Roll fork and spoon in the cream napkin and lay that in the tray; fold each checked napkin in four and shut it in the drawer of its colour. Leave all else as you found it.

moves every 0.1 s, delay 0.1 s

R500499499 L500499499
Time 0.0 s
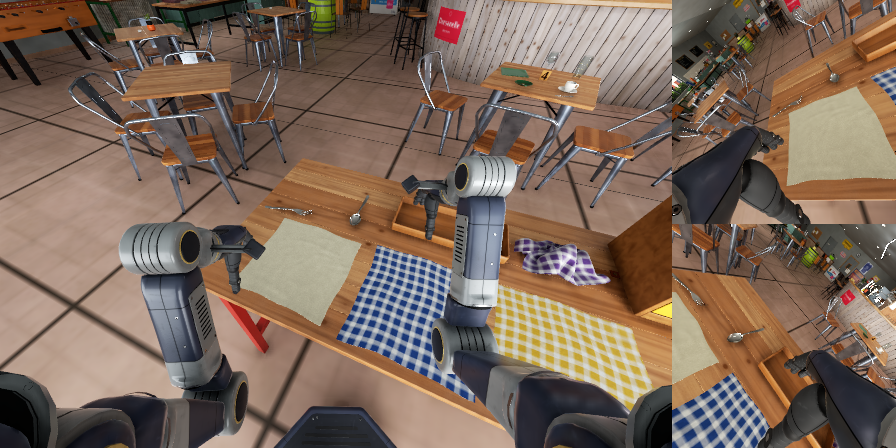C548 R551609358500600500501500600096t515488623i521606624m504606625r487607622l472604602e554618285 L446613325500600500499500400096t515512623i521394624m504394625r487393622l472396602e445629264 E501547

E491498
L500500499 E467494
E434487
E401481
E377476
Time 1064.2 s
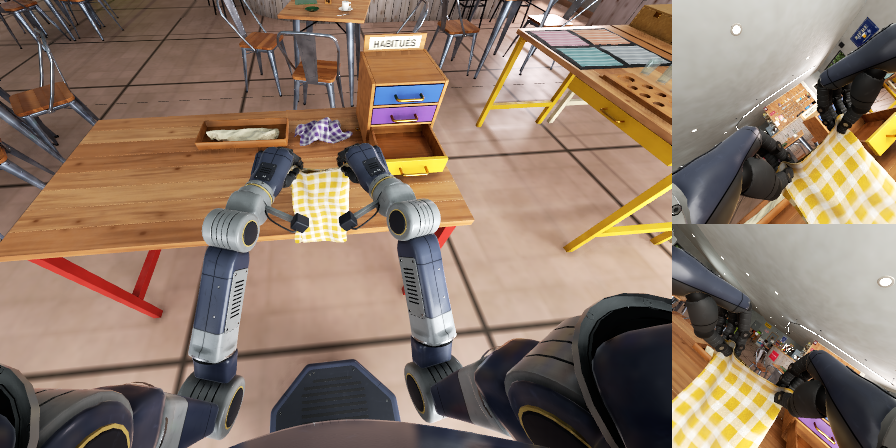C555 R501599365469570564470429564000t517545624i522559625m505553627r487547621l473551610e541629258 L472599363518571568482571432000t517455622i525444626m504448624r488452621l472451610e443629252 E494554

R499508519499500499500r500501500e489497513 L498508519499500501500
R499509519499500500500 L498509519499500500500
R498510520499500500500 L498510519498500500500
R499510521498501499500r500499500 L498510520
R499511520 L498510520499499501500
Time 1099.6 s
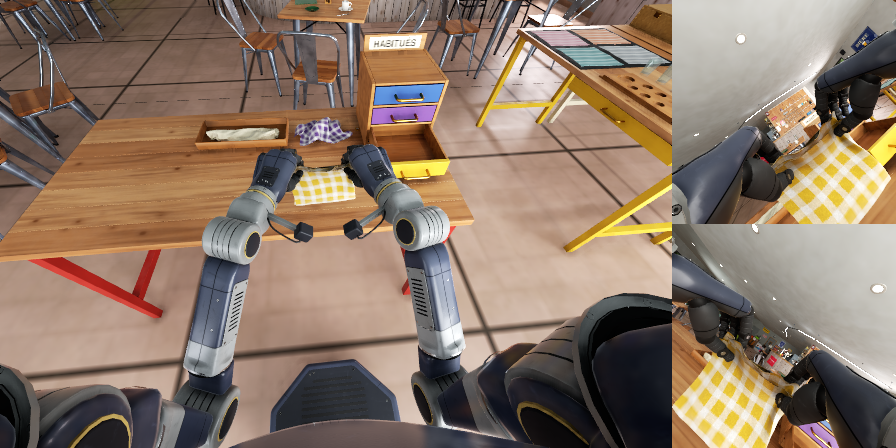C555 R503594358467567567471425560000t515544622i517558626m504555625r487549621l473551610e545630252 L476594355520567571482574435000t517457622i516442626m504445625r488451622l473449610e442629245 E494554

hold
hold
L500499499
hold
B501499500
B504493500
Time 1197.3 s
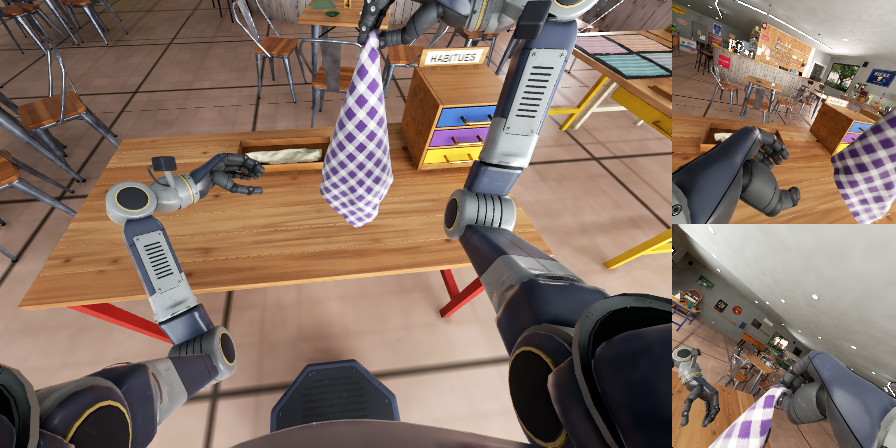C555 R509534361430570510432429518000t516547621i520556624m504554624r487552622l472554609e559582317 L451600354583553517511514402040t515481624i521426625m504426625r487426622l473424609e437625264 E494554

R500499496501485498500
R500499497501486498500
R500499497501487497500
R499499497501489497500e503483504
R500499497501490498500e506486502
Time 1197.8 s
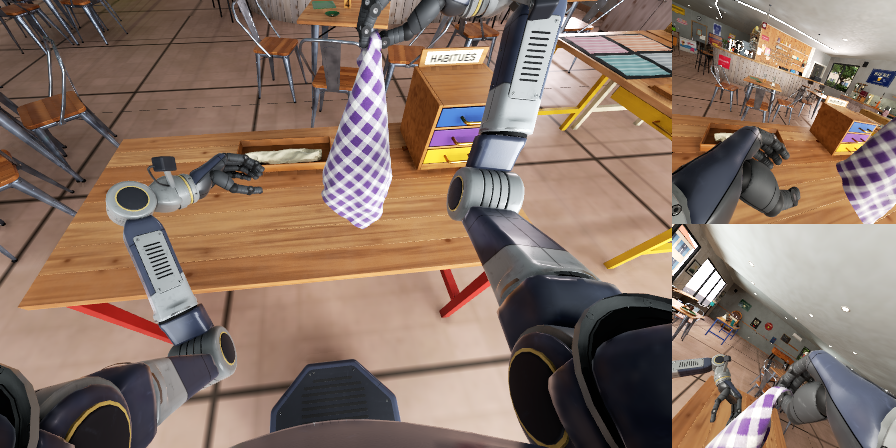C555 R509534359432573493427432498000t516547621i520556624m504554624r487552622l472554609e559573320 L451600354583553517511514402040t515481624i521426625m504426625r487426622l473424609e437625264 E494554

R501499497501491499500e505488502
R500499497501492500500e503490502
R500499497501493500500e503491501
R500499497501494500500e503491501
R500500497501495500500e502493500
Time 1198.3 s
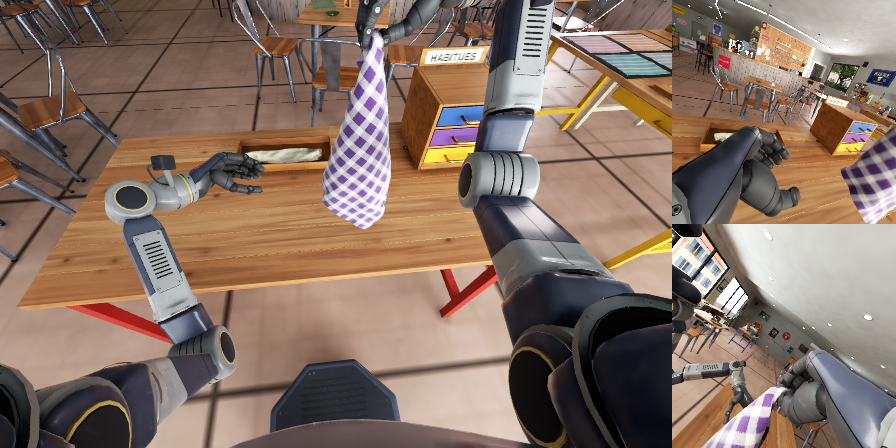C555 R509534358435574484427433485000t516547621i520556624m504554624r487552622l472554609e561567321 L451599354583553517511514402040t515481624i521426625m504426625r487426622l473424609e437624264 E494554

R500500497501496500500e503494500
R500500497501497500500e503495500
Re502497500
hold
hold
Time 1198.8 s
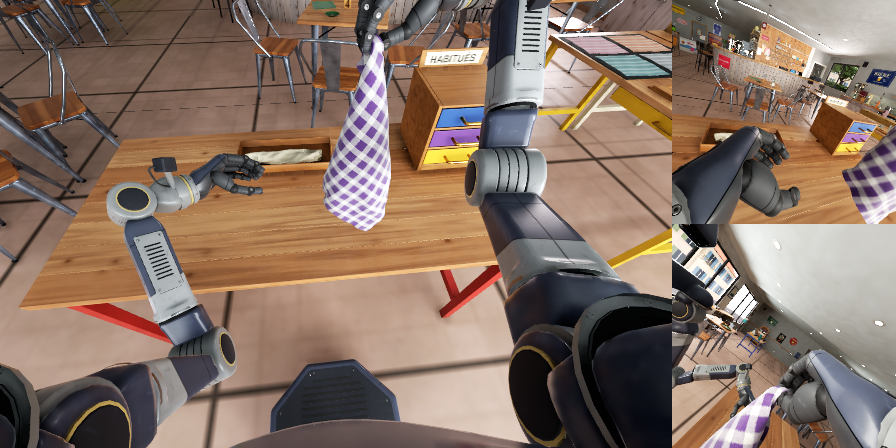C555 R509535358436575482428433480000t516547621i520556624m504554624r487552622l472554609e562567321 L451600354583553517511514402040t515481624i521426625m504426625r487426622l473424609e437625264 E494554

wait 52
R500499497500499501500 L500500499499501499500
R499500496500498501500 L500500500499502498500
R498500495500498501500 L499501500499502498500
R497500495500498501500e502501500 L499501500499502498500
R497500494500498501500e504501499 L500501500499503497500
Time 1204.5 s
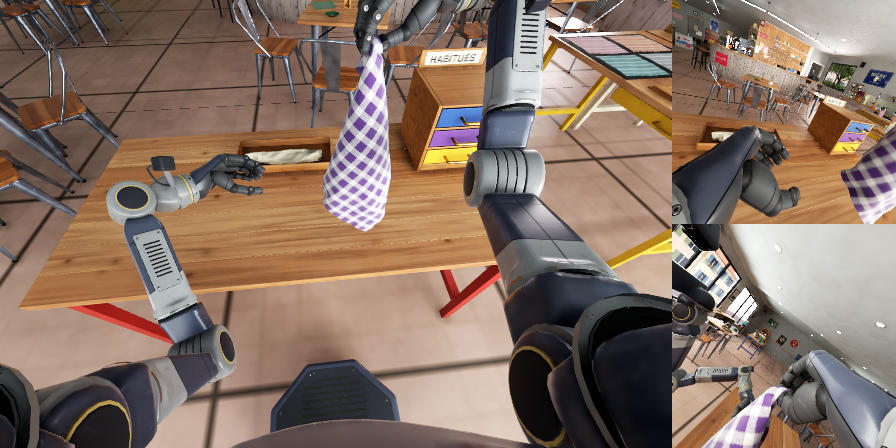C555 R509535356435573480430432478000t516547621i520556624m504554624r487552622l472554609e562568321 L451601354585551514509512401040t515481624i521426625m504426625r487426622l473424609e437625265 E494554

R497499493500498501500e503501499 L500501500499503497500t500499500i500501500
R496500492499497501500 L499501500499503497500
R496501491499496502500 L499502500499503497500
R495500490499496503500 L499502501498503497500
R494501489499496502500 L499502501498503497500m500501500
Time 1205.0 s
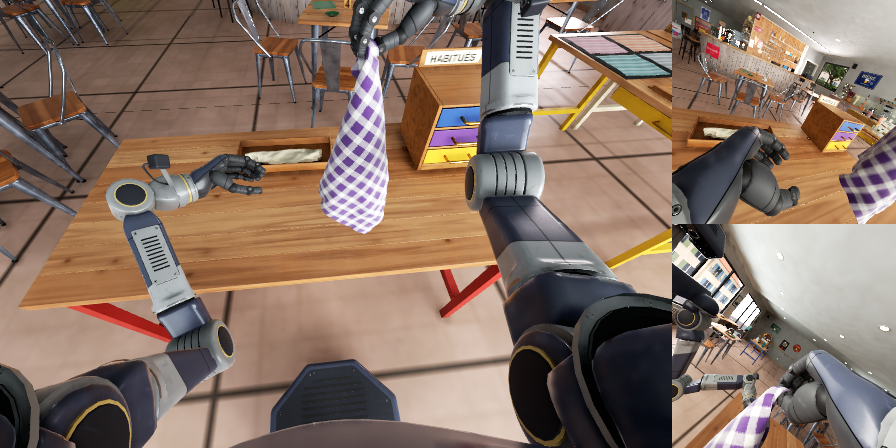C555 R507535353434571476433430475000t515547621i520556624m504554624r487552622l472554609e561570321 L451601355588546508503510401039t515480624i521426625m504426625r487426622l473424609e436623267 E494554

R493501487499495502500 L500501500499503496500
R492501486499494503500e498506499 L500502500499504496500
R492501485499494503500e502506498 L500502500498504496500
R492501485498494503500e499507499 L500502501498504496500r500501500l500501500
R492501485498494503500 L500501501498504496500
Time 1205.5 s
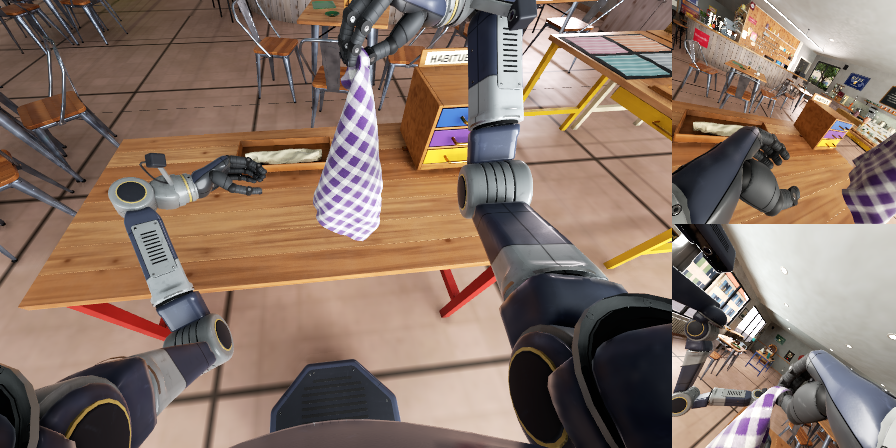C555 R503535346434568468439426471000t515547621i520556624m504554624r487552622l472554609e560574320 L451602355592539500497506400039t515480624i521427625m504427625r487426622l473424609e435622270 E494554

R491501485498493503500 L499502501498504497500
R491501485498493504500 L499502501499503497500
R491502485498494503500 L500502500499503496500t500499500
R492501485499494503500 L500502500498504496500
R493500486499494503500 L500502500498504496500
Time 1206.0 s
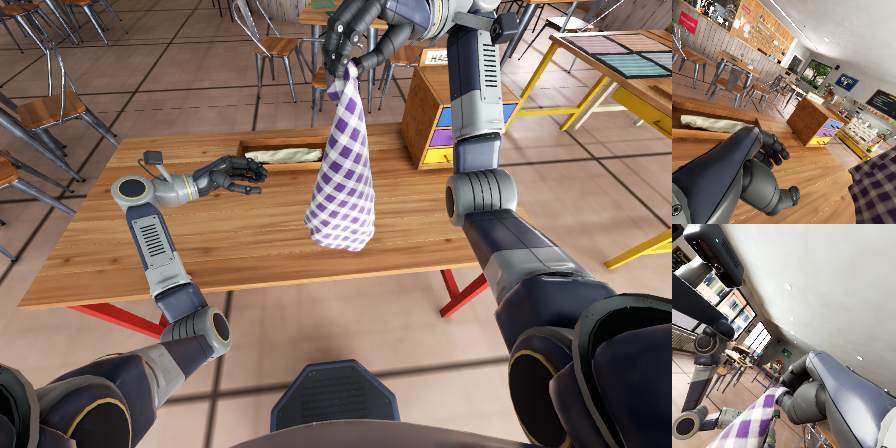C555 R498536338435563457447422467000t515547621i520556624m504554624r487552622l472554609e556578319 L451603356594533492490504401038t515480624i521427625m504427625r487426622l473424609e434620273 E494554

R493501488498495503500 L500502501498503497500
R494501488498495502500 L500501501499503497500t500499500
R495501489499496502500 L500501500499503497500i500501500
R495500491499496502500 L500501500499503497500
R496500492499497501500 L500501500499503497500
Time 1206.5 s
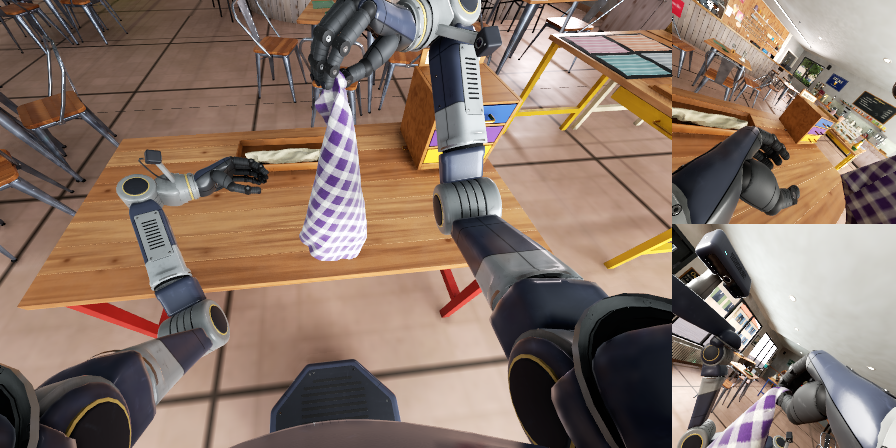C555 R495536332436558450454419464000t515547621i520556624m504554624r487552622l472554609e552582318 L450604356595526485484502401037t515479624i521427625m504427625r487426622l473424609e433619275 E494554

R497500493499497501500 L500501500499502498500t500499500
R497500493 L501501499499502498500t499500500m500501500
R498501494500498501500 L501501499499502498500t500501500
R498501495500498501500 Lt500501500
R498500496 L500500500499501499500
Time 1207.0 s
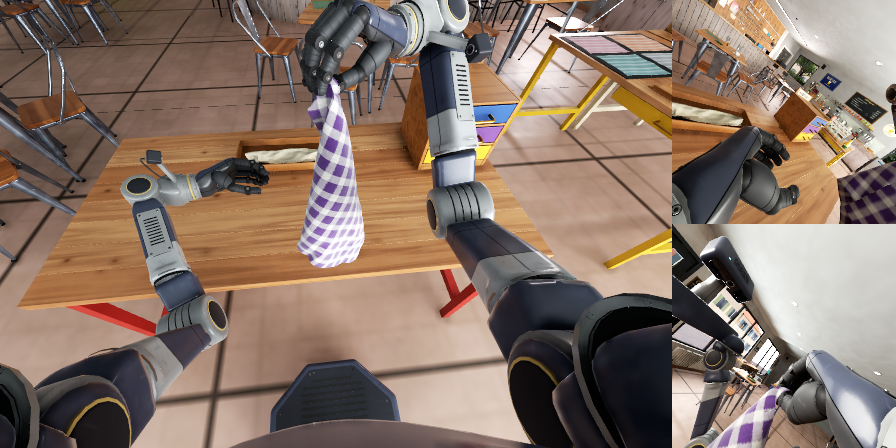C555 R493537329437557446457418463000t515547621i520556624m504554624r487552622l472554609e550583318 L451605357596522481480501402036t515479624i521427625m504427625r487426622l473424609e432618276 E494554

hold
hold
R501499498
hold
hold
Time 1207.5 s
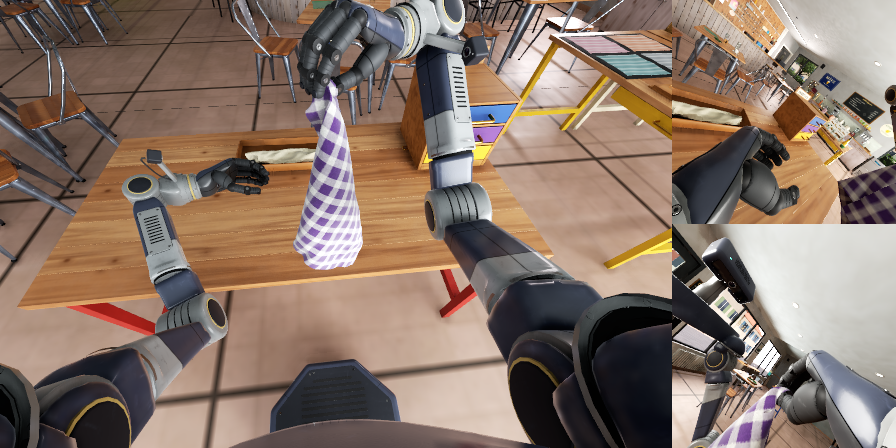C555 R492537328437556446457417463000t515547621i520556624m504554624r487552622l472554609e550584317 L450605357596521480479500402037t515479624i521427625m504428625r487426622l473424609e432617277 E494554

hold
hold
hold
hold
hold
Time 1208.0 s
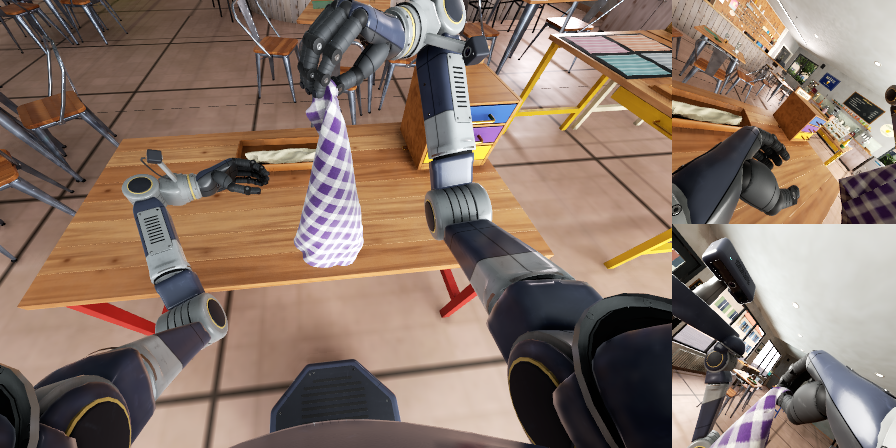C555 R492537328437556446457417463000t515547621i520556624m504554624r487552622l472554609e550584317 L450605357596521480479500402037t515479624i521427625m504428625r487426622l473424609e432617277 E494554

hold
hold
hold
hold
hold
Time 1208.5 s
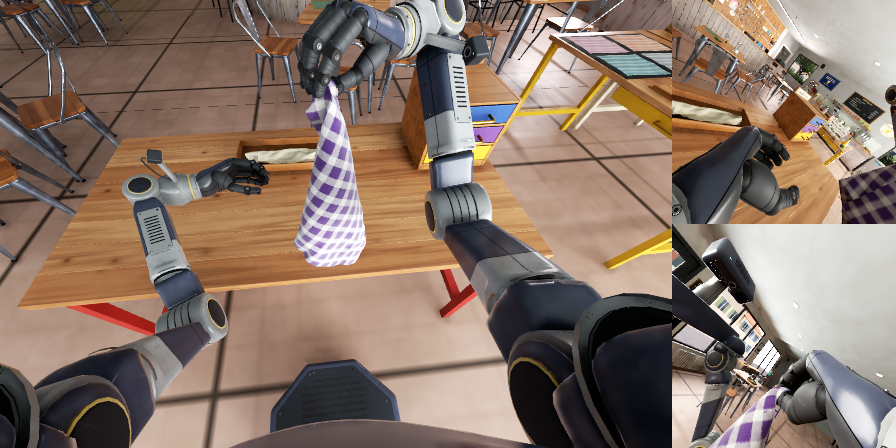C555 R492537328437556446457417463000t515547621i520556624m504554624r487552622l472554609e550584317 L450605357596521480479500402037t515479624i521427625m504428625r487426622l473424609e432617277 E494554

hold
hold
hold
hold
hold
